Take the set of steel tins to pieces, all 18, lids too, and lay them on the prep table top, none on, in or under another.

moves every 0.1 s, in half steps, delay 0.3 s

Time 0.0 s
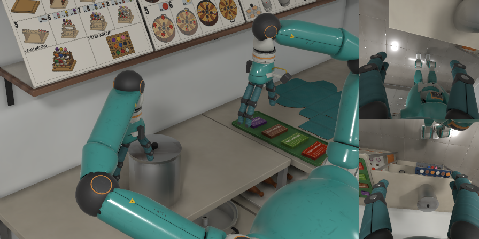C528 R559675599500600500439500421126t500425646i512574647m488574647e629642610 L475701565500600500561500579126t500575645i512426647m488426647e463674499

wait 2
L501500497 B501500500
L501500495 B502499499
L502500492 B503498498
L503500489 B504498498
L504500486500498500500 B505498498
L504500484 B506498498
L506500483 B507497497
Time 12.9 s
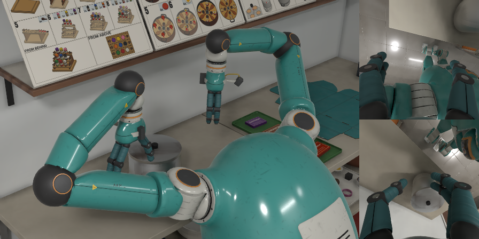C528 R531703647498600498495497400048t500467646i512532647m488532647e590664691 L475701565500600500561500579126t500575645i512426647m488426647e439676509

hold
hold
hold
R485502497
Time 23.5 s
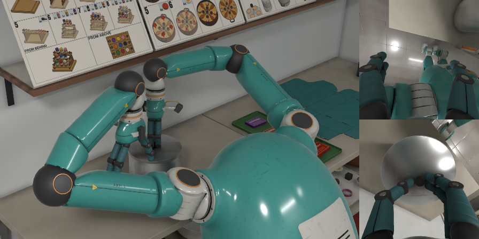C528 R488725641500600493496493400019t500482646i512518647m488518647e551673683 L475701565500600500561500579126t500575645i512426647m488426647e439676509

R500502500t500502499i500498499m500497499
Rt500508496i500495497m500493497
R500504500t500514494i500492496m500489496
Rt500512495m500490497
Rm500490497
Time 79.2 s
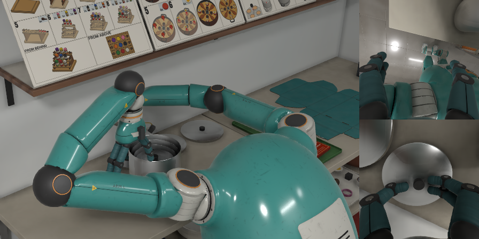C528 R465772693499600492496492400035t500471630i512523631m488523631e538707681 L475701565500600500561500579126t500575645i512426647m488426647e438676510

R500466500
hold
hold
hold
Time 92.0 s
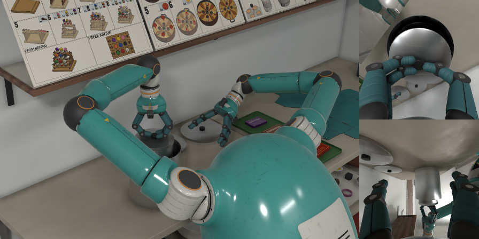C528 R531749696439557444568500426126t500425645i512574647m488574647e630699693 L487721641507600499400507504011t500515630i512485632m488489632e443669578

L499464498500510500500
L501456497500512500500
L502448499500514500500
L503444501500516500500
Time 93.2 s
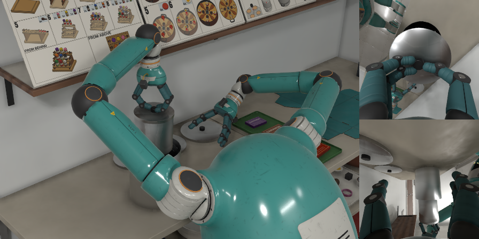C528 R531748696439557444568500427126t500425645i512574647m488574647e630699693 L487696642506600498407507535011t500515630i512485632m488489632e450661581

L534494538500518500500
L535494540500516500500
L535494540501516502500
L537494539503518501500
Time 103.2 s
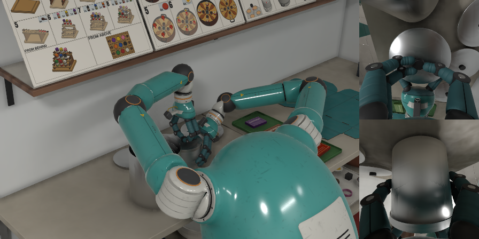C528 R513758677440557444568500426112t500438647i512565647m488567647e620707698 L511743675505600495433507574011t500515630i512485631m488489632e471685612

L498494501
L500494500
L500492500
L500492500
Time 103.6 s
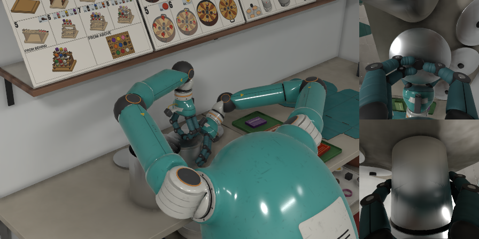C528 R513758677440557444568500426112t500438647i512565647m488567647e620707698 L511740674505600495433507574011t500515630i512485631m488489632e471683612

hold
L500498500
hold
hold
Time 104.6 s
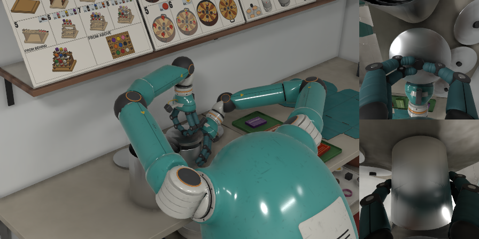C528 R513758677440557444568500426114t500437646i512566647m488569647e620707698 L511734674505600495433507574011t500515630i512485631m488489631e472679611

R506498506t500492500i500505500m500502500 L448466440499488498500
R515496514m500502500 L435490434500484500500
R525492522t500497500 L432502431498482501500
R533490529 L433502433497482499500
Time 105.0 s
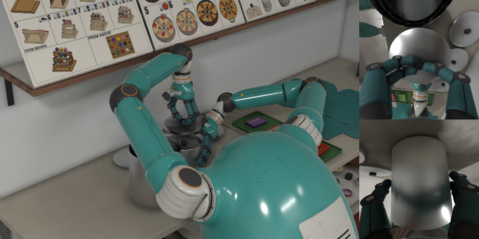C528 R513758677440557444568500427125t500430646i512571647m488572647e620706698 L507721666505600496430507571011t500515630i512485631m488489631e463673603

R540490537 L433500433497484499500
R543488537 L435500434498484501500
R546488538 L434500432500484500500
R546488535t500500499 L433500433499484498500
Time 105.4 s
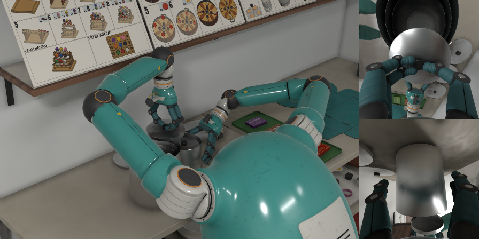C528 R519756683440557444568500426126t500425646i512574647m488574647e625704696 L492721651506600496421507561011t500515630i512485631m488489631e448673588

R551488528i500500499 L433500433497484499500e461498418
R554490517502500499500 L433498433498484501500
R558492503 L434498432498484501500
R558494491i500501500 L434504432498482501500
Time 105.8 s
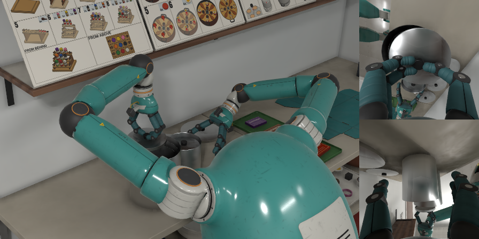C528 R529754691440557444568500426126t500425646i512574647m488574647e631699693 L477721636507600497414507551011t500515630i512485631m488489631e437673570

R556496485 L433514437500482500500
R558498480 L432526447500480500500
R558496480 L442552472497480499500
R556496481 L456572496497480499500
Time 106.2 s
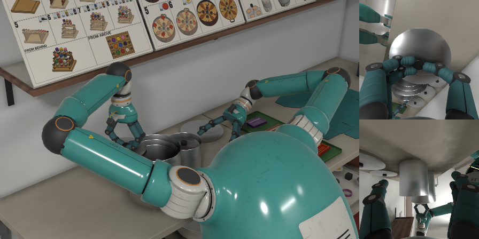C528 R542752691440558445567500426126t500425645i512574646m488574647e638690687 L463721622506600498408507539011t500515630i512485631m488489631e432675552

R553498483 L466584513500482500500
R546496484 L474586522501484502500e493526511
R537496488 L476582538500484500500
R526498489 L477572551500484500500
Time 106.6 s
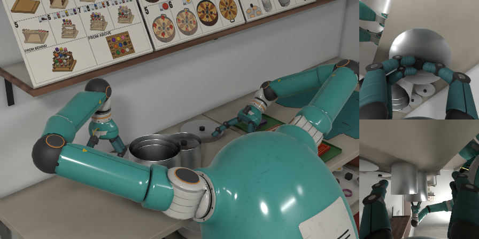C528 R554751687440558445567500426126t500425645i512574647m488574647e643680679 L451734617508600498404508525011t500515630i512485631m488489631e429682545

R513502495 L479560566500490500500
R504500500 L480540579
L481526586
L481516590501500502500
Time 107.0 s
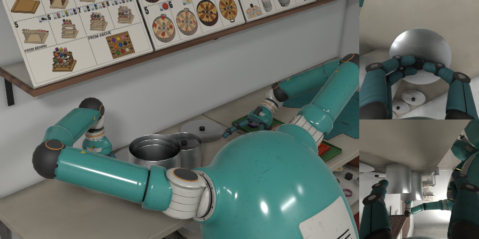C528 R561751684440558445568500426126t500425645i512574647m488574647e645676676 L446751626508600499401508514011t500515630i512485631m488490631e428688555

L482512592
L483512594
L483514594
L482516592
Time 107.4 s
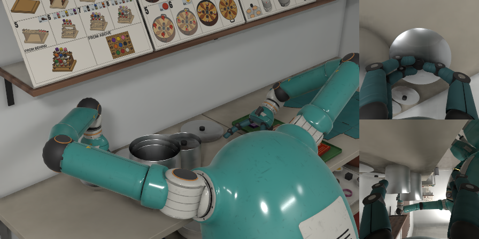C528 R562751684440558445568500426126t500425645i512574647m488574647e645676676 L441757645508600498401508513011t500515630i512485631m488490631e433693574

L485528574
L489540553
L495544526
L499538510
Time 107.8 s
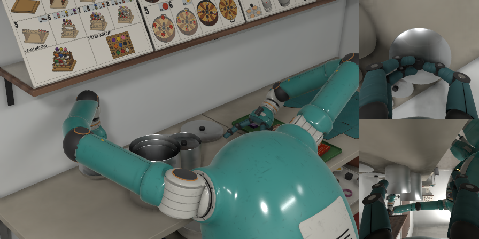C528 R562751684440558445568500426126t500425645i512574647m488574647e645676676 L437761664508600498401508513011t500515630i512485631m488490631e444699593

L501522502
hold
hold
hold
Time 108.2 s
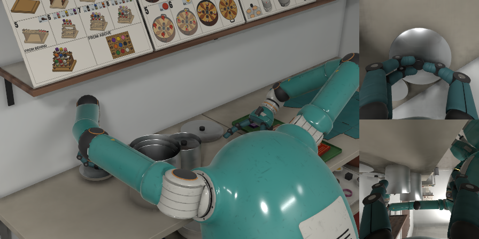C528 R561751684440558445568500426126t500425645i512574647m488574647e645676676 L436770670508600499401508513011t500515630i512485631m488490631e448704597

L499502498
L499504498
L500508500
L500508500
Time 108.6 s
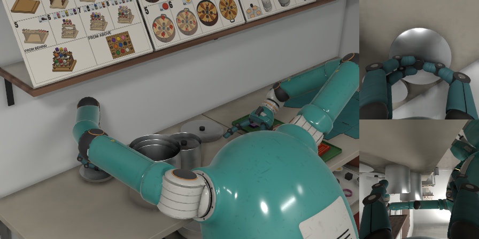C528 R562751684440558445568500426126t500425645i512574647m488574647e645676676 L437770669507600499401507513011t500515630i512485631m488490631e447704597

L500508500
L500508500
L500508500
L500508500
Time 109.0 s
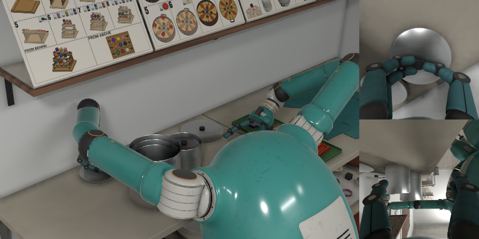C528 R562751684440558445568500426126t500425645i512574647m488574647e645676676 L437772669507600499401507513011t500515630i512485631m488490631e447705597

L500500500
hold
hold
hold
hold
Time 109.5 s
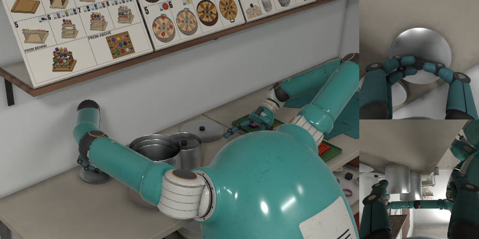C528 R562751684440558445568500426126t500425645i512574647m488574647e645676676 L437772669507600499401507513011t500515630i512485631m488490631e447705597

hold
Lt500489494i500510495m500509495
Lt500498499i500502499m500502499
Lt500501500i500499500m500499500
Lt500503500i500497500m500497500
Lt500504500i500496500m500496500
Lt500506500i500494500m500491500
Lt500506499i500495499m500490499
Lt500505500i500498499m500493499
Lm500497499
Lt500499500i500501500
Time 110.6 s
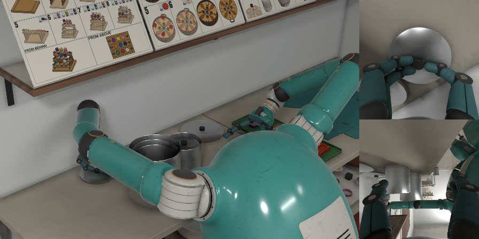C528 R562751684440558445568500426126t500425645i512574647m488574647e645676676 L437772669507600499401507513022t500520630i512480631m488484631e447705597

Lt500498500m500501500
L501496502
L501490502
L500480500
L500470500
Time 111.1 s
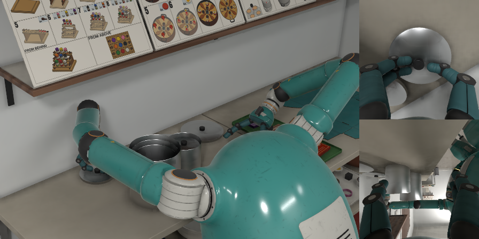C528 R562751684440558445568500426126t500425645i512574647m488574647e645676676 L437772669507600499401507513026t500522629i512479631m488479630e447705597

L500462500
L500464500
L500480500
hold
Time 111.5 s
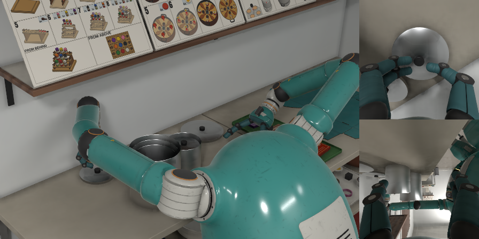C528 R562751684440558445568500426126t500425645i512574647m488574647e645676676 L437767670507600499401507513025t500522629i512479631m488480631e447702597

L500500500
hold
L501498495
L504494479500502500500
L507490461500506500500
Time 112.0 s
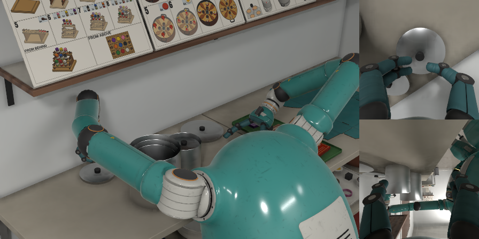C528 R562751684440558445568500426126t500425645i512574647m488574647e645676676 L437763669507600499401507513025t500522629i512479631m488480630e447701597

L512486442500508500500
L515480424500510500500
L518476413500512500500
L520474407499514498500
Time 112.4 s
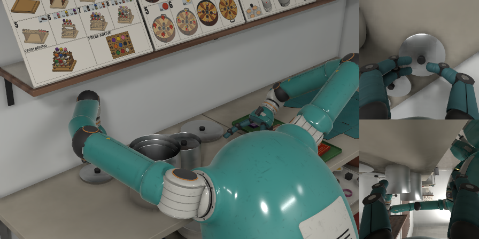C528 R562751684440558445568500426126t500425645i512574647m488574647e645676676 L438762664507600499402507516025t500522629i512479631m488480631e440698588

L520474404499514498500
L521472406499514498500
L523466410499514498500
L527454419499514498500
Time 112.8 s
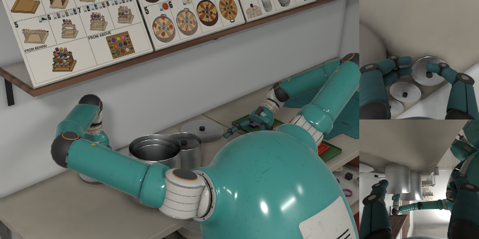C528 R562751684440558445568500426126t500425645i512574647m488574647e645676676 L442756644506600499404506525025t500522629i512479631m488480631e431693568

L530436433497516499500
L532422451497516499500e505460465
L532412467499514498500
L534410480499514498500
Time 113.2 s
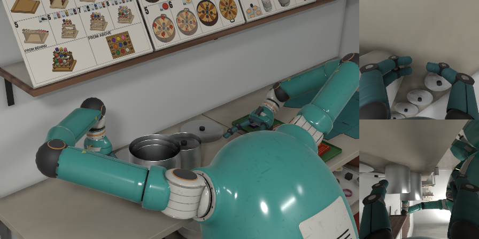C528 R562751684440558445568500426126t500425645i512574647m488574647e645676676 L447748626506600499407506535025t500522629i512479631m488480631e428687552

L542410492497516499500
L551424507497516499500
L562448533499516498500
L569468554500516500500e524474576
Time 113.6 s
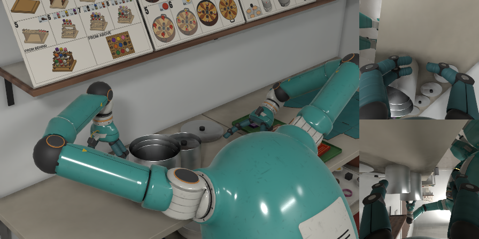C528 R561750684440558445568500426126t500425645i512574647m488574647e645676676 L455729619506600498411507546025t500522629i512479631m488480631e430679550

L570488568500514500500
L569500573500514500500
L567504574500514500500
L567502574500514500500
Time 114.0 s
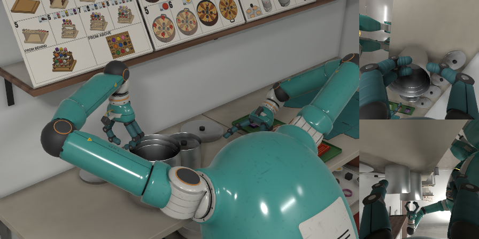C528 R561750684440558445568500426126t500425645i512574647m488574647e645676676 L468718627506600496418507556025t500522629i512479631m488480631e435673565

L569502573500514500500
L568502571502512499500
L568502571502512499500
L568506571502512499500
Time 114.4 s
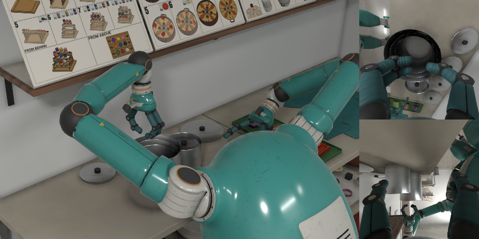C528 R562751684440558445568500426126t500425645i512574647m488574647e645676676 L483719644505600495424507565025t500522629i512479631m488480631e445673585

L566514573502512499500
L560526569503510501500
L549536559
L538540549
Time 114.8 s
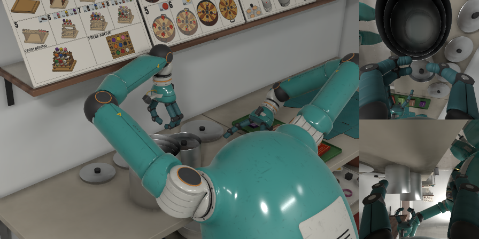C528 R562751684440558445568500426126t500425645i512574647m488574647e645676676 L498720659505600494430508571025t500522629i512479631m488480631e459674601

L527536538
L517524525500500500500
L509510511
hold
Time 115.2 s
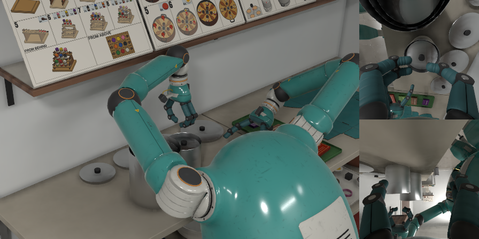C528 R562751684440558445568500426126t500425645i512574647m488574647e645676676 L508728672505600494433507574025t500522629i512479631m488480631e471679610

hold
L500508500
L500516500
L500526500
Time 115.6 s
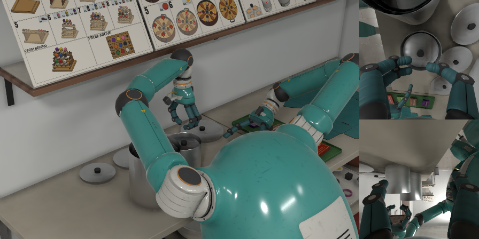C528 R562751684440558445568500426126t500425645i512574647m488574647e645676676 L510730674505600494433507574025t500522629i512479631m488480631e472680612

L501534502
L501540502
L501542502503500501500
L501540502
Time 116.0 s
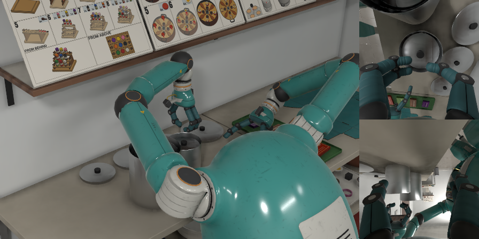C528 R562751684440558445568500426126t500425645i512574647m488574647e645676676 L510734674505600494433507574025t500522629i512479631m488480631e471683612

L500534500
L502528499e498506501
L500520500
L500510500
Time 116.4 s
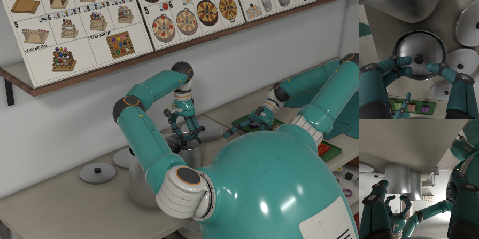C528 R562751684440558445568500426126t500425645i512574647m488574647e645676676 L510743675504600496433506574025t500522629i512479631m488480631e470687612

hold
hold
hold
L500500500
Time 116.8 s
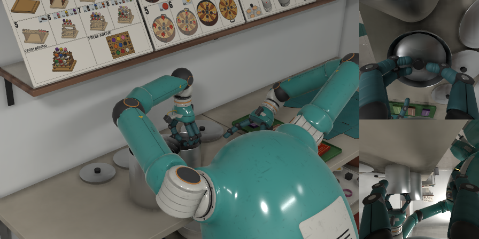C528 R562751684440558445568500426126t500425645i512574647m488574647e645676676 L510747674504600495433506574025t500522629i512479631m488480631e470687612

hold
L500502500
L500504500
L500504500
hold
L500502500
hold
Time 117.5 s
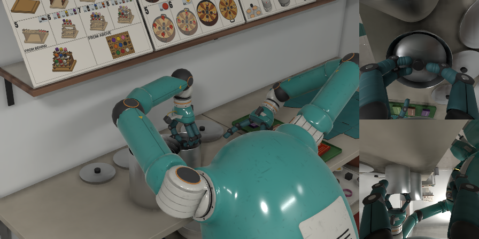C528 R562751684440558445568500426126t500425645i512574647m488574647e645676676 L510747674504600496433506574025t500522629i512479631m488480631e470688612

hold
Lt500496500i500505500m500505500
hold
Li500505500m500505500
Lt500497500i500505500m500505500
Lt500497500i500505500m500505500
L502502499i500500499m500505500
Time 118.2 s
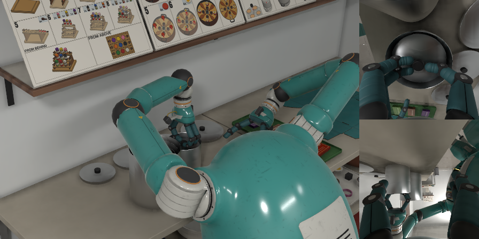C528 R562751684440558445568500426126t500425645i512574647m488574647e645676676 L510747674504600496433506574018t500518629i512483631m488484631e470688612

Lt500499499i500503498m500502499
Lt500492495i500508496m500506496
L500502500t500486491i500513493m500511493
Lt500488493i500511494m500509494
Lt500489494i500511495m500510495
L500502500
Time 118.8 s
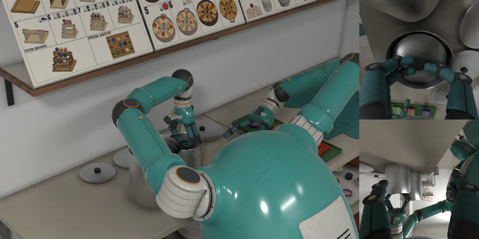C528 R562751684440558445568500426126t500425645i512574647m488574647e645676676 L510747674504600496433506574013t500517628i512486630m488487630e470688612

L500504500
Lt500488494i500512495
Lt500486493i500513494m500512494
Lt500485491i500514493m500513493
L500502500t500484490i500515492m500514492
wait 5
L500500500
L500496500
L500490500t500485492i500514493m500513493
L500484500t500488493i500511494m500510493
L499476503t500487492i500513493m500512492
L501472502t500485491i500515491m500514491
L500476500t500484490
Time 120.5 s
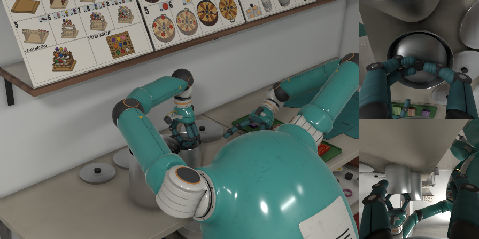C528 R561751684440558445568500426126t500425645i512574647m488574647e645676676 L510746674505600495433507574012t500516629i512486631m488488631e470687612

L500488500
hold
Lm500514490
hold
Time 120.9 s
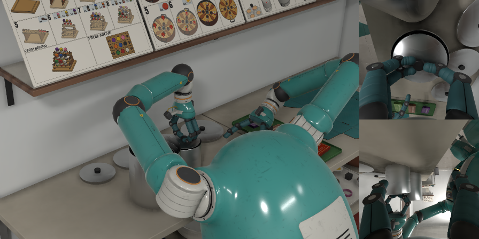C528 R562751684440558445568500426126t500425645i512574647m488574647e645676676 L510742674505600496433506574012t500516629i512486631m488488631e470685612

hold
hold
hold
L499486498
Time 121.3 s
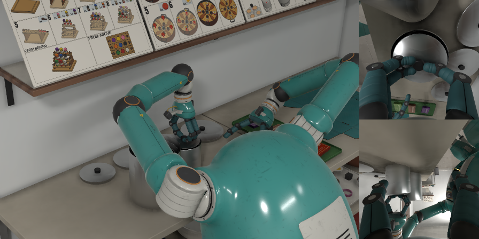C528 R562751684440558445568500426126t500425645i512574647m488574647e645676676 L511743674505600496433506574012t500516629i512486631m488488631e470685612

L499474498
L500460500
L503450501
L500442500498500501500
L500438500
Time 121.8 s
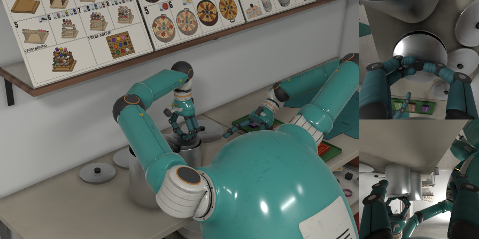C528 R561751684440558445568500426126t500425645i512574647m488574647e645676676 L510738674505600496433506574012t500516629i512486631m488488631e471683612

L500436500
L500434500
L503434498
L511440496
